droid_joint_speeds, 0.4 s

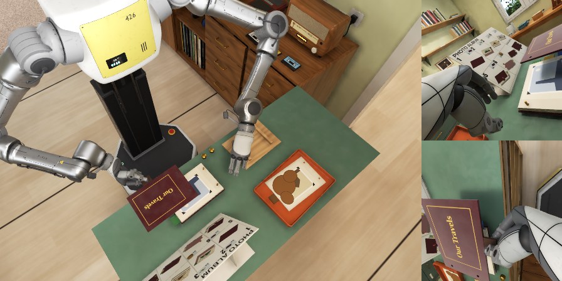R joints -15 51 -27 124 -146 34 -11, 397 -175 99, 71 70 -8, 6 -16 -98, 0, tips 18 47 132, 17 61 136, 7 49 68, -11 47 60. L joints 41 58 -80 108 -5 -15 67, 573 119 119, 22 -27 -94, -60 72 -35, 36, tips 14 -24 134, 26 -76 135, 7 -77 135, -11 -44 71. Torso joints 846. Base. Camera 851 -241 1108, -38 32 -87, 63 78 1

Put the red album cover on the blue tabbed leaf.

[0.33, -0.54, -0.17, 0.07, -0.39, 0.70, 0.00, 1.00, 0.000, 0.000, 0.000, 0.002, -0.002, -0.002, 0.000, 0.000, 0.000, 0.000, 0.000, 0.000, 0.00, 0.00, 0.00, 0.00, 0.00, 0.00, 0.00, 0.65, 0.000, 0.000, 0.000, 0.000, 0.000, 0.000, 0.000, 0.000, 0.000, 0.000, 0.000, 0.000, 0.000, 0.000, 0.000, 0.000]
